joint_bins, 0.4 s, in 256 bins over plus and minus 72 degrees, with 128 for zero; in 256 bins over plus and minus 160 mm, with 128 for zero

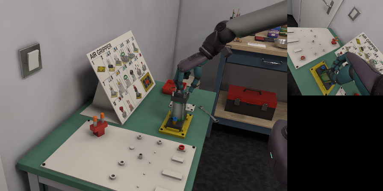R joints -6 3 -21 115 40 40 -67, 468 -21 167, -2 -1 -100, 90 44 -2, 14, tips 15 32 124, 24 62 126, 6 61 125, -10 40 66, -21 39 59. Torso joints 634. Base. Camera 344 881 588, 27 -85 -46, -94 -33 6

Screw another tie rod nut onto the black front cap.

141 152 134 100 125 182 64 38 128 128 128 128 128 128 128 128 128 128 128 128 128 128 128 128 128 128 128
